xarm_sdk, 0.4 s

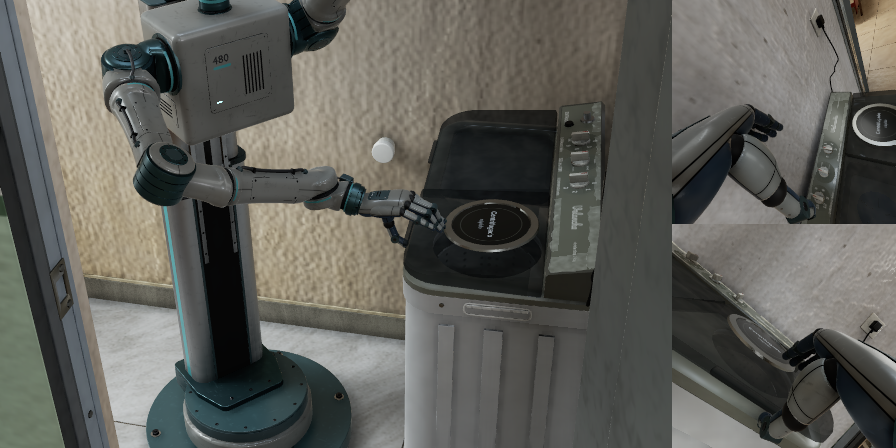R 491 184 815, 44 42 -80, 58 55 61, 77, tips 15 1 121, 21 94 122, 4 94 123, -12 94 120, -28 94 102. L 423 538 1230, 0 0 -100, -100 0 0, 93, tips 15 10 122, 21 -103 119, 4 -105 123, -13 -106 119, -28 -102 98. Camera 1835 -871 1952, -71 45 -55, 56 83 -4
right.set_servo_cartesian([490.9, 184.1, 815.1, 142.7, 0.1, 133.6])
right.set_gripper_position(705)
right.move_thumb(15.4, 1.5, 121.2)
right.move_index(21.0, 93.9, 121.8)
right.move_middle(4.0, 93.6, 123.1)
right.move_ring(-12.5, 94.4, 119.6)
right.move_little(-28.5, 94.0, 102.3)
left.set_servo_cartesian([423.5, 537.7, 1229.9, 180.0, 0.0, -90.0])
left.set_gripper_position(850)
left.move_thumb(15.0, 9.7, 122.0)
left.move_index(21.3, -103.4, 119.1)
left.move_middle(4.0, -104.9, 122.9)
left.move_ring(-12.6, -105.6, 119.4)
left.move_little(-28.3, -101.5, 98.4)

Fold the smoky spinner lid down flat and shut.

right.set_servo_cartesian([490.4, 183.9, 808.1, 142.8, 0.1, 133.6])
right.set_gripper_position(699)
right.move_thumb(14.3, 2.6, 122.2)
right.move_index(21.0, 94.2, 121.8)
right.move_middle(4.1, 93.8, 123.1)
right.move_ring(-12.5, 94.7, 119.9)
right.move_little(-28.4, 94.7, 101.8)
left.set_servo_cartesian([423.3, 537.6, 1230.2, 180.0, 0.0, -90.0])
